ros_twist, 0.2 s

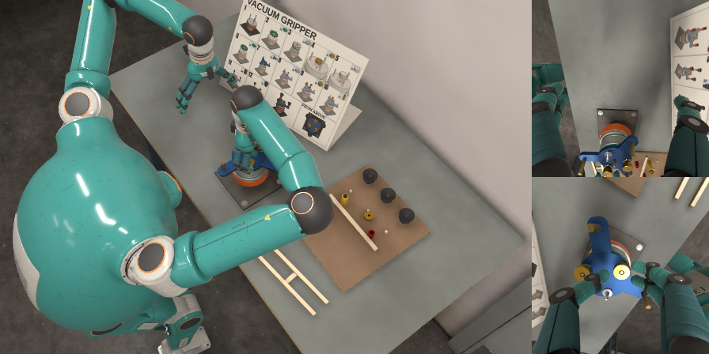R 386 -25 156, 0 0 -100, -82 -57 0, 30, tips 0 -24 146, 12 23 146, -12 22 147. L 384 217 163, -1 0 -100, 100 9 -1, 126, tips 0 84 140, 12 -83 141, -12 -83 141. Base. Camera 63 -672 1284, 25 44 -86, 87 -50 0

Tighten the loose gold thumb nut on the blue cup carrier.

right_twist: {linear: {x: -0.004, y: 0.002, z: -0.024}, angular: {x: 0.00, y: 0.01, z: 0.02}}
right_gripper: {position: 0.030}
right_thumb: {thumb_x: 0.000, thumb_y: 0.000, thumb_z: 0.000}
right_index: {index_x: 0.000, index_y: 0.000, index_z: 0.000}
right_middle: {middle_x: 0.000, middle_y: 0.000, middle_z: 0.000}
left_twist: {linear: {x: 0.000, y: 0.000, z: 0.000}, angular: {x: 0.00, y: 0.00, z: 0.00}}
left_gripper: {position: 0.126}
left_thumb: {thumb_x: 0.000, thumb_y: 0.000, thumb_z: 0.000}
left_index: {index_x: 0.000, index_y: 0.000, index_z: 0.000}
left_middle: {middle_x: 0.000, middle_y: 0.000, middle_z: 0.000}
cmd_vel: {linear: {x: 0.000, y: 0.000}, angular: {z: 0.00}}
